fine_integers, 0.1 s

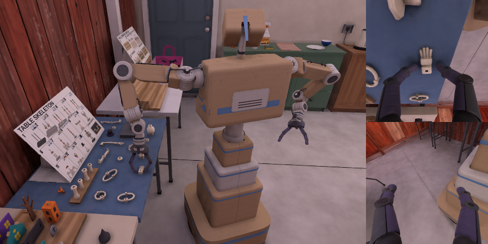R -113 -324 54, -65 56 -51, 74 62 -26, 126, tips 0 -74 146, 0 74 147. L -66 549 17, -25 8 -96, -29 -96 0, 38, tips 0 27 146, 0 -27 146. Base. Camera -1024 586 881, 82 -23 -53, -27 -96 -1
-11274,-32421,5434,-10329,-18466,-2434,12610,0,-7439,14612,0,7370,14671,-6629,54859,1702,-30418,4551,4095,3777,0,2719,14606,0,-2719,14636,0,0,0

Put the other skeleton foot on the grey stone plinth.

-11278,-32413,5409,-10320,-18455,-2444,12610,0,-7436,14613,0,7360,14675,-6668,54813,1536,-30417,4547,4108,3739,0,2726,14604,0,-2730,14631,1,-6,1
